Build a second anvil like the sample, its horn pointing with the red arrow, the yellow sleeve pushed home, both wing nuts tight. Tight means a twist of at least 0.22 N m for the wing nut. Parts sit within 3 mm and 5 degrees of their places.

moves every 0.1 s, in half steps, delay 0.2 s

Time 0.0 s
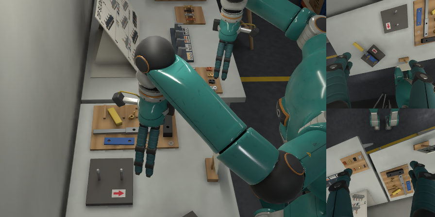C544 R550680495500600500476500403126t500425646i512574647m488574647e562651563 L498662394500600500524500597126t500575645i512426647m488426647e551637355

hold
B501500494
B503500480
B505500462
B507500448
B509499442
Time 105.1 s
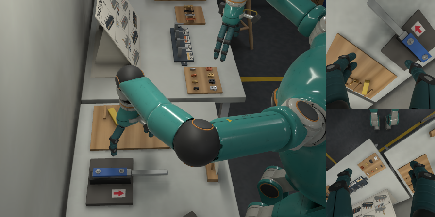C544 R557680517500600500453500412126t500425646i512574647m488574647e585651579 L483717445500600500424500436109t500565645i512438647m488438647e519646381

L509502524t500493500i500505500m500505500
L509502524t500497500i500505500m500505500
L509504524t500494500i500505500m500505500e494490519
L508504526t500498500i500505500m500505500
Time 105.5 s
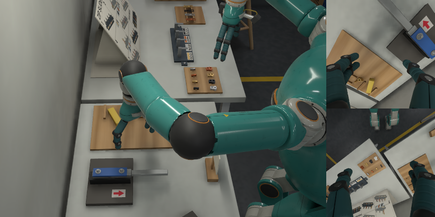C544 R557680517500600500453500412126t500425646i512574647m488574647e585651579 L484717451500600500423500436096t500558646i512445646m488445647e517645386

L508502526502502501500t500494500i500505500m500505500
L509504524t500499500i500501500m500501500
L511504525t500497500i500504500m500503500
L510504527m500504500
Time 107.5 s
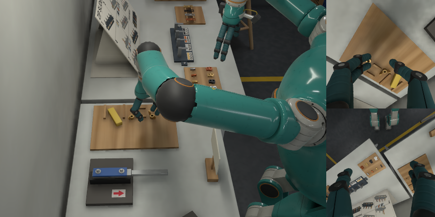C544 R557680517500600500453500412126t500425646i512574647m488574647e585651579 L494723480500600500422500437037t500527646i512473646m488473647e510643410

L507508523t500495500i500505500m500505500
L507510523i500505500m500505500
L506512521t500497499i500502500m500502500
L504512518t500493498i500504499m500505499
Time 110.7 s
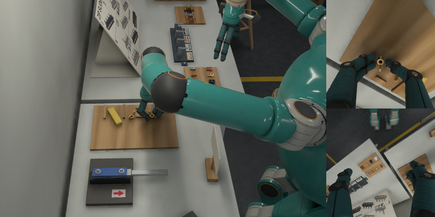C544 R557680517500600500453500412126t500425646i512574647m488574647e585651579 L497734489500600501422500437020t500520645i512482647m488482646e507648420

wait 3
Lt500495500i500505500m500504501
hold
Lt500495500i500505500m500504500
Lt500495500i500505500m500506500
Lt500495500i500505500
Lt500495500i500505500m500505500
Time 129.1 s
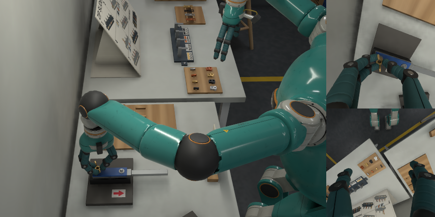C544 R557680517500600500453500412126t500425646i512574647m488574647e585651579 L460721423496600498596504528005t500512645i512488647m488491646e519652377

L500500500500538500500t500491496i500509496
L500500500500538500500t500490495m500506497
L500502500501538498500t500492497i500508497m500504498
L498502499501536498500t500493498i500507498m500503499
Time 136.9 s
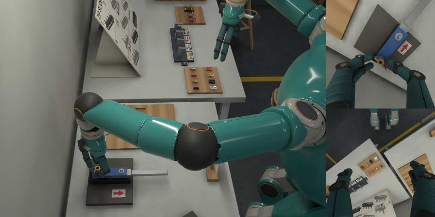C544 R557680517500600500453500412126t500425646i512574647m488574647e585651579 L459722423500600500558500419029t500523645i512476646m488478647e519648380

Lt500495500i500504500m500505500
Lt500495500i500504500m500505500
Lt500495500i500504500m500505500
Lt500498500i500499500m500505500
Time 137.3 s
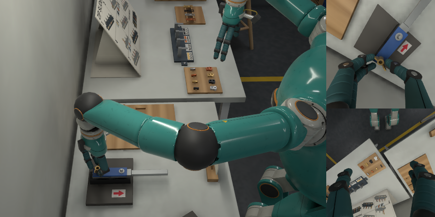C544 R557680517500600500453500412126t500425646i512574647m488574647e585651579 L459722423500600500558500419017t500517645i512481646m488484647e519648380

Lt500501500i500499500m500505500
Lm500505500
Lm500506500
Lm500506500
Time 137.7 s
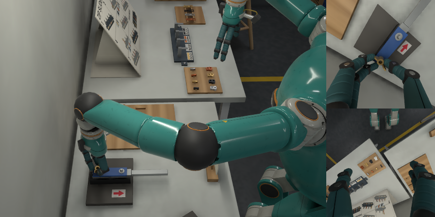C544 R557680517500600500453500412126t500425646i512574647m488574647e585651579 L459722423500600500558500419014t500516646i512481647m488489647e519648380

Lt500494498i500504499m500503498
Lt500490497i500507498m500505497
Lt500492497
Lt500492497i500506498m500505498
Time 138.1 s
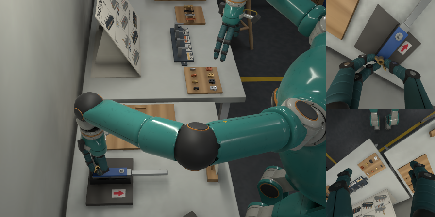C544 R557680517500600500453500412126t500425646i512574647m488574647e585651579 L459722423500600500558500419009t500514645i512482646m488494646e519648380

Lt500491496i500508497m500506497
Lt500490496
Lm500506497
Li500508498
hold
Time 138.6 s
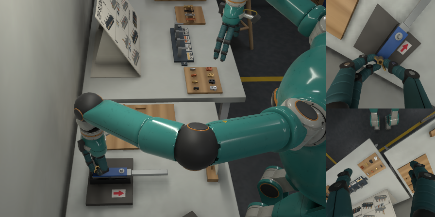C544 R557680517500600500453500412126t500425646i512574647m488574647e585651579 L459722423500600500558500419008t500514645i512482646m488494646e519648380

hold
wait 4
L499500502500540500500e499496504
L499498502500580500500
L502498501500594500500t500489495i500508497
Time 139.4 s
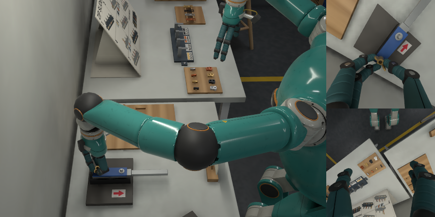C544 R557680517500600500453500412126t500425646i512574647m488574647e585651579 L459722423500600500555500416008t500514645i512483646m488494646e519648381

L502500501500596500500t500487495i500510497m500506498
L502500501500596500500t500489495i500508497m500505498
L502500501500596500500t500488495i500509497m500506498e500500500
L502500501500596500500t500486494i500510496m500508497
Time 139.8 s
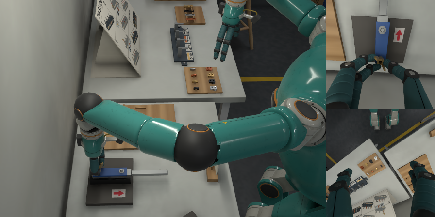C544 R556680517500600500453500412126t500425646i512574647m488574647e585651579 L459722423500600500496500400008t500514645i512483646m488494646e519649380

L503498499500596500500i500511496m500508496
L503498499498594499500
L503500499498594499500
L503500499500596500500e500500500
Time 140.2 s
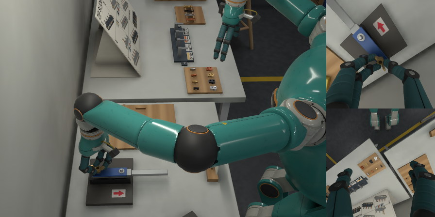C544 R556680517500600500453500412126t500425646i512574647m488574647e585651579 L459722423500600501424500435007t500514645i512483646m488495646e518650380

L501498498500596500500
L501498498500596500500
L501500498500594500500
L501500496498594499500t500488495i500509497m500506498
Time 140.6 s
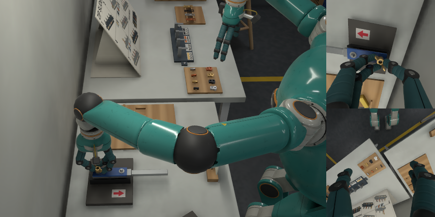C544 R557680517500600500453500412126t500425646i512574647m488574647e585651579 L459722423500600500400500502007t500513645i512483646m488495646e518650380

L502500494498596499500t500487494i500508497m500506498e500500500
L502498494500596500500
L500498494500594500500t500486494i500509497m500507498
L499498496499594502500m500507497
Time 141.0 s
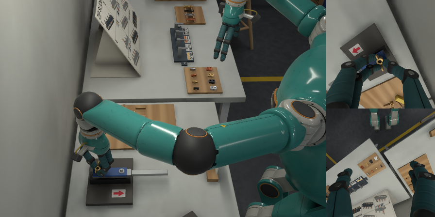C544 R557680517500600500453500412126t500425646i512574647m488574647e585651579 L459722424501600500427500568004t500512645i512485645m488496645e518651379

L498498495499596502500
L498498495500594500500e500500500
L498498495500594500500
L495498496499596502500
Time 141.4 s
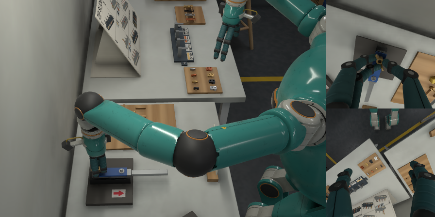C544 R557680517500600500453500412126t500425646i512574647m488574647e585651579 L460722424500600500491500600004t500512645i512486646m488496646e518652379

L495498496499596502500
L494498498499594502500e499498502
L494498498502594501500
L494498500502596501500
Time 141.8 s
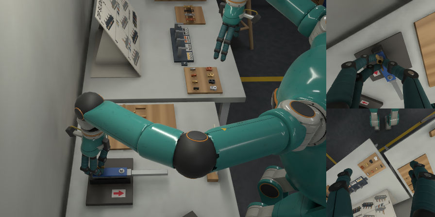C544 R557680517500600500453500412126t500425646i512574647m488574647e585651579 L460722423500600499560500580004t500512645i512486646m488496646e518652379

L494498500499596502500
L496498501499594502500
L495498502502594501500e499498502
L497498503502596501500
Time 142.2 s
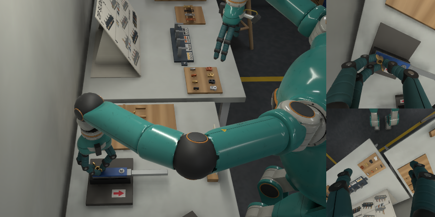C544 R557680516500600500453500412126t500425646i512574647m488574647e585651579 L460722423500600499598500521004t500512645i512486646m488496645e518653378

L497498503500590500500
L498498506500556500500
hold
Lt500486493m500506498
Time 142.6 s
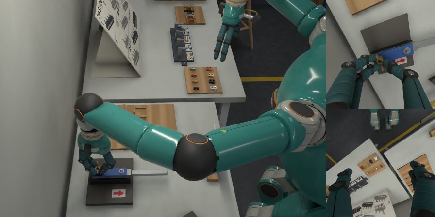C544 R557680516500600500453500412126t500425646i512574647m488574647e585651579 L459722422500600500590500456004t500512645i512486646m488496645e518653378

hold
hold
hold
hold
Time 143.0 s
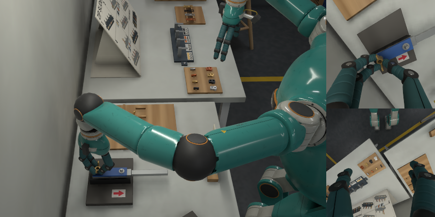C544 R557680517500600500453500412126t500425646i512574647m488574647e585651579 L459722423500600500588500453007t500514645i512485646m488496646e518654378

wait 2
Lt500488495i500507498m500505498
Lt500496498i500503499m500502499
Lt500501500i500499500m500499500
Lt500502500i500498500m500498500
L501498504t500502500i500497500m500496500
Lt500503499i500496500m500495500
Lt500511500i500488501m500481501
Lt500516500i500483501m500471500
L500500500500500500500i500488500m500476500
Lt500507500i500496500m500489500
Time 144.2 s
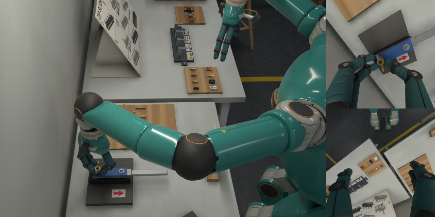C544 R557680517500600500453500412126t500425646i512574647m488574647e585651579 L459722423500600500588500453031t500525645i512474647m488479646e518653378

Lm500499500
Li500501500
L500500500500494500500
L500500500500460500500
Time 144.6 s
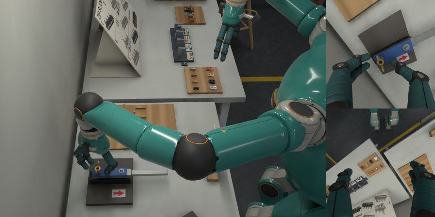C544 R557680517500600500453500412126t500425646i512574647m488574647e585651579 L459722423500600500588500452045t500531645i512470647m488468646e518653378

L500500500500422500500
L500500500500402500500e502494501
L500500500500398500500
L499500502500398500500
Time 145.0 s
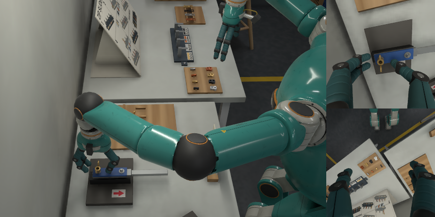C544 R557680517500600500453500412126t500425646i512574647m488574647e585651579 L459722423500600500600500491045t500531645i512470647m488469646e518654378

L500500500500398500500
L500500500500398500500e501492503
L500502500500398500500
L500500500500398500500
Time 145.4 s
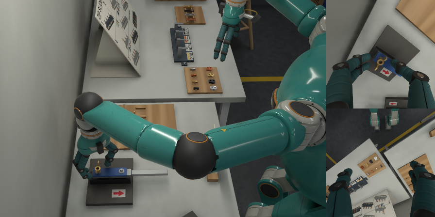C544 R557680517500600500453500412126t500425646i512574647m488574647e585651579 L459722423500600500577500564045t500531645i512470647m488469646e518653378

L500500500500398500500
L498500499500398500500
L500500500500398500500e499494504
L500500500500398500500
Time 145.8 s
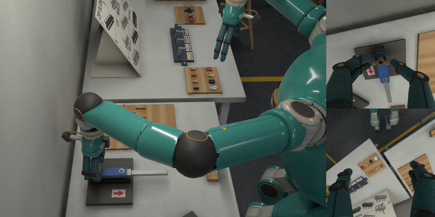C544 R557680517500600500453500412126t500425646i512574647m488574647e585651579 L459722423500600500500500600045t500531645i512470647m488469646e518652379

L500500500500398500500
L500500500500398500500
L500498500500398500500e501492503
L500500500500396500500
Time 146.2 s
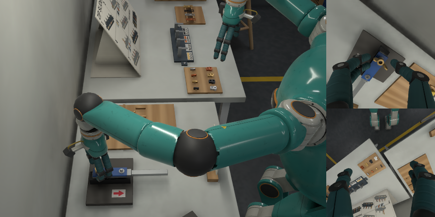C544 R557680517500600500453500412126t500425646i512574647m488574647e585651579 L459722423500600500430500571045t500531645i512470647m488469646e518651379

L500500500500402500500t500497500i500503500m500503500
L500502500500438500500t500495500i500505500m500504500
L500502500500476500500i500505500m500504500
Lt500495500i500505500m500504500
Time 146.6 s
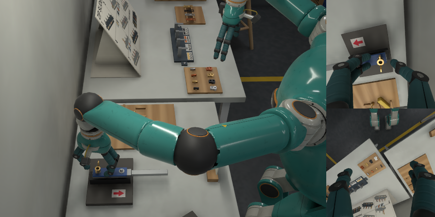C544 R557680517500600500453500412126t500425646i512574647m488574647e585651579 L459722423500600500401500516042t500530645i512471647m488470646e518650379

L500500500500506500500t500495500i500505500m500504500
L500500500500538500500t500495500i500505500m500504500
L500500500500572500500t500495500i500505500m500504500
L498500499500588500500t500495500i500505500m500504500e499498502
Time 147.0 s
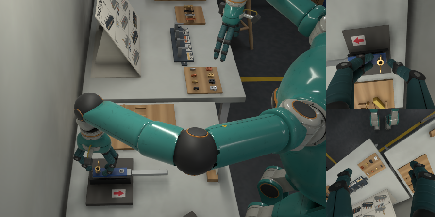C544 R557680517500600500453500412126t500425646i512574647m488574647e585651579 L459722423500600500401500516030t500524645i512477647m488475646e518651379

L498500499500592500500t500495500i500505500m500504500
L499500502500594500500t500495500i500505500m500504500
L500502500500594500500t500495500i500501499m500504500
L500500500500594500500t500495500i500501499m500504500
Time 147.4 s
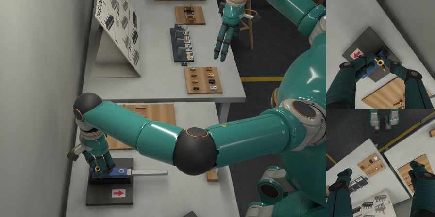C544 R557680517500600500453500412126t500425646i512574647m488574647e585651579 L459722423500600500440500580019t500517645i512481647m488480646e518651379

L502500501500592500500t500501500m500504500e499498502
L502500501500592500500m500504501
L502500501500594500500i500501500m500504501
L503500499500594500500m500505500
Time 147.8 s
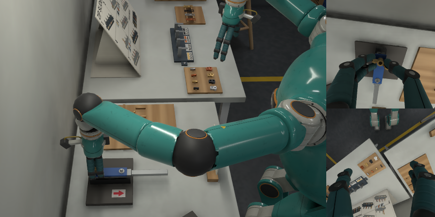C544 R556680517500600500453500412126t500425646i512574647m488574647e585651579 L459722423500600500497500600017t500516646i512480647m488484646e518651379

L503500499500594500500m500506500
L503500499500592500500m500506500
L503500499500592500500m500506500e500498500
L501500498500594500500t500495498i500505498m500504498
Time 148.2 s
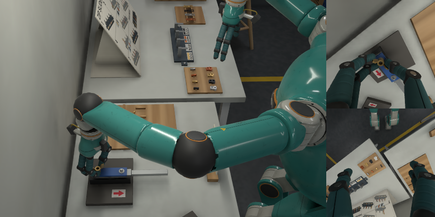C544 R556680517500600500453500412126t500425646i512574647m488574647e585651579 L459722423500600500570500572015t500517646i512480647m488490647e518653379

L501500498500594500500t500489496i500509497m500507496
L501500498500592500500t500484494i500513496m500511494
L501498498500592500500t500485494i500512496
L501498498499594502500m500511495e500498500
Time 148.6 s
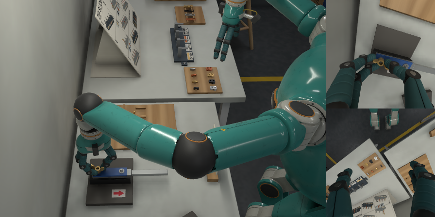C544 R557680517500600500453500412126t500425646i512574647m488574647e585651579 L459722423500600500599500517011t500516645i512482646m488491647e518653379

L499498497499588502500
L499498497500556500500
L499498497500522500500
hold
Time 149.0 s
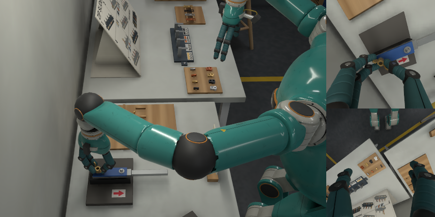C544 R557680517500600500453500412126t500425646i512574647m488574647e585651579 L459722423500600500587500451010t500515645i512483646m488492646e518653378

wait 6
Lt500488495i500510496m500509496
Lt500495498i500504498m500504498
Lt500501500i500499500m500499500
Lt500502500i500498500m500498500
Lt500503500i500498500m500497500
Lt500504500i500497500m500496500
Lt500511500i500490500m500485500
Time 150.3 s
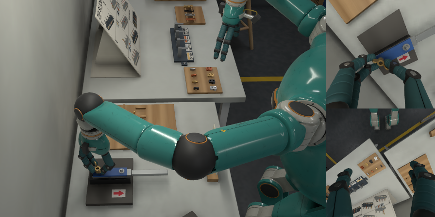C544 R557680517500600500453500412126t500425646i512574647m488574647e585651579 L459722423500600500586500449015t500517645i512480647m488489647e518653378

Lt500517500i500486500m500482500
Li500490500m500485500
Lt500505500i500497500
L500500500500496500500
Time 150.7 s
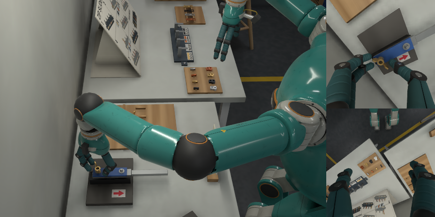C544 R557680517500600500453500412126t500425646i512574647m488574647e585651579 L459722423500600500586500449045t500532645i512468647m488473647e518653378

L500500500500464500500t500498500
L500500500500422500500i500501500
L500500500500400500500
L500500500500394500500e501492503
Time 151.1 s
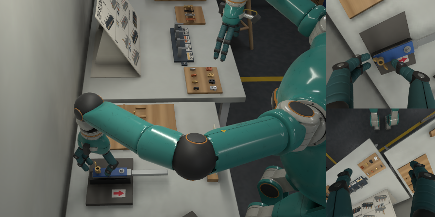C544 R557680517500600500453500412126t500425646i512574647m488574647e585651579 L459722423500600500595500467046t500532645i512469647m488470647e518653378

L500500500500394500500
L499500502500396500500
L500500500500394500500
L500500500500394500500e502494501
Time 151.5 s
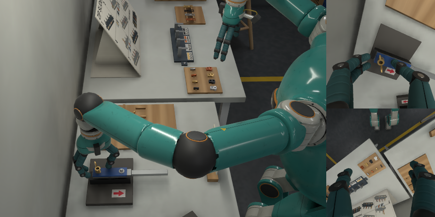C544 R557680517500600500453500412126t500425646i512574647m488574647e585651579 L459722423500600500584500554045t500532645i512469647m488470647e518653379

L500500500500394500500
L499500502500394500500
L500500500500394500500
L501500498500394500500e502494501
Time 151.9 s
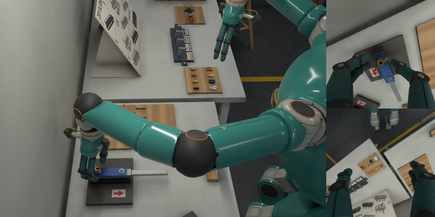C544 R557680517500600500453500412126t500425646i512574647m488574647e585651579 L459722423500600500529500596045t500532645i512469647m488470647e518652379

L503500499500396500500
L502498501500396500500
L500500500500394500500
L498500499500394500500e501490504
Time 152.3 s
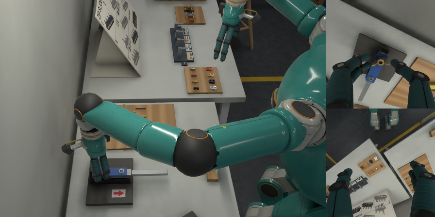C544 R557680517500600500453500412126t500425646i512574647m488574647e585651579 L459722423500600500451500587045t500532645i512469647m488470647e518651379

L500500500500394500500
L499500502500394500500
L500502500500394500500
L500500500500396500500
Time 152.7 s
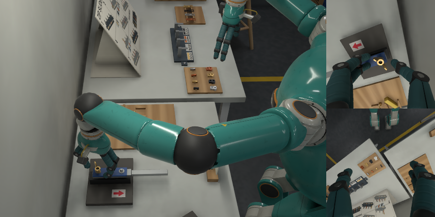C544 R557680517500600500453500412126t500425646i512574647m488574647e585651579 L459722423500600500401500515045t500532645i512469647m488470647e518650379

L501500498500418500500
L501500498500448500500
L500500500500474500500
hold
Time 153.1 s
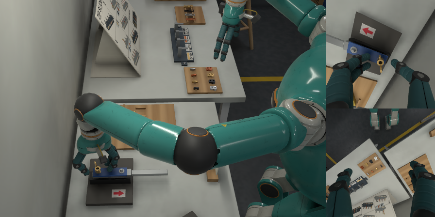C544 R557680517500600500453500412126t500425646i512574647m488574647e585651579 L459722423500600500411500455045t500532645i512469647m488470647e519650379

hold
L500500500500500500500t500498500i500503500m500503500
Lt500495500i500506500m500505500
Lm500505500
Lt500495500i500506500m500505500
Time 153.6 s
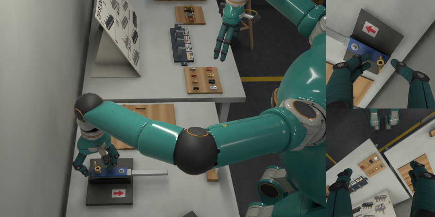C544 R557680517500600500453500412126t500425646i512574647m488574647e585651579 L459722423500600500412500452045t500532645i512470647m488470647e518650379

Lt500495500i500506500m500505500
Lt500495500i500506500m500505500
Lt500495500i500506500m500505500
Lt500495500i500506500m500505500
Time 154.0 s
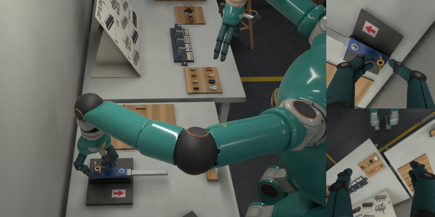C544 R557680517500600500453500412126t500425646i512574647m488574647e585651579 L459722423500600500412500452032t500525645i512477647m488476647e518650379

Lt500495500i500506500m500505500
Lt500495500i500506500m500506500
Lt500495500i500506500m500506500
Lt500495500i500506500m500506500
